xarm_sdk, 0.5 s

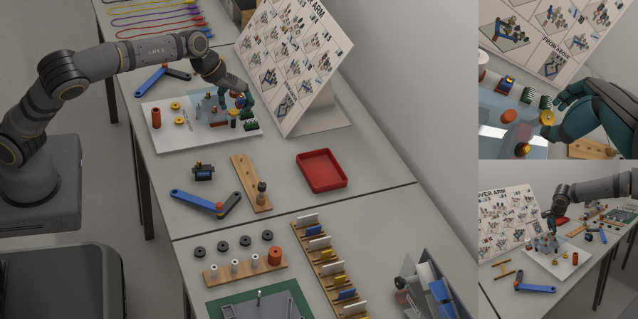R 582 67 76, -1 0 -100, 97 -25 -1, 36, tips 12 15 104, 18 63 105, 4 64 105. Camera 353 -1159 1134, 14 69 -71, 99 -16 4
arm.set_servo_cartesian([581.6, 67.0, 76.4, -179.5, -0.1, 75.7])
arm.set_gripper_position(379)
arm.move_thumb(12.0, 14.9, 104.1)
arm.move_index(17.8, 63.3, 104.9)
arm.move_middle(3.7, 63.6, 104.9)

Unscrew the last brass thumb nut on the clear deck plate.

arm.set_servo_cartesian([581.2, 66.4, 78.2, -180.1, 0.0, 30.7])
arm.move_thumb(11.7, 14.4, 104.1)
arm.move_index(17.9, 63.2, 104.9)
arm.move_middle(3.8, 64.2, 105.0)
